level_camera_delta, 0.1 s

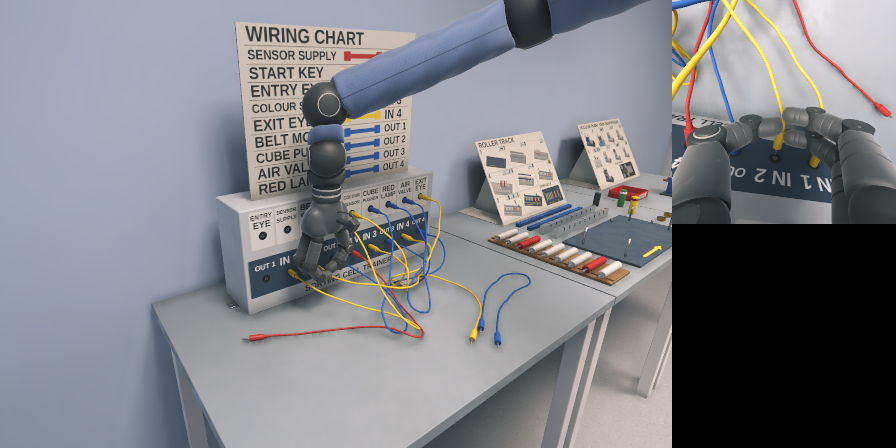R -27 417 780, -3 100 4, -73 1 -69, 0, tips 0 -13 158, 15 7 160, -15 10 161. Base. Camera 493, 0 36 93, 100 1 0

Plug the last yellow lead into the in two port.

R496501504500500500500t500503499i500498499m500496498 B500500500
